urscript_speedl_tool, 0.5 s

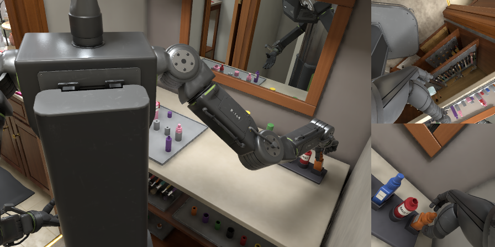R 563 701 894, 19 98 2, 66 -14 73, 41, tips 12 13 104, 20 66 106, 5 67 105, -8 34 56, -18 33 48. L -328 806 702, 52 -22 82, -22 -97 -12, 81, tips 13 10 103, 18 -89 104, 3 -90 105, -11 -90 102, -24 -88 86. Base. Camera 1621, 4 56 83, 100 -8 0

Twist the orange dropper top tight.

speedl(in_tool([0.002, -0.001, 0.001, -0.01, -0.01, -0.01]), a=5) # right
rq_move(132) # right
set_thumb([-0.001, 0.005, 0.001]) # right
set_index([0.000, -0.005, 0.001]) # right
set_middle([0.000, -0.005, 0.000]) # right
set_ring([0.000, 0.000, 0.000]) # right
set_little([0.001, 0.000, 0.002]) # right
speedl(in_tool([0.000, 0.000, 0.000, 0.00, 0.00, 0.00]), a=5) # left
rq_move(0) # left
set_thumb([0.000, 0.000, 0.000]) # left
set_index([0.000, 0.000, 0.000]) # left
set_middle([0.000, 0.000, 0.000]) # left
set_ring([0.000, 0.000, 0.000]) # left
set_little([0.000, 0.000, 0.000]) # left
set_base([0.000, 0.000, 0.000])
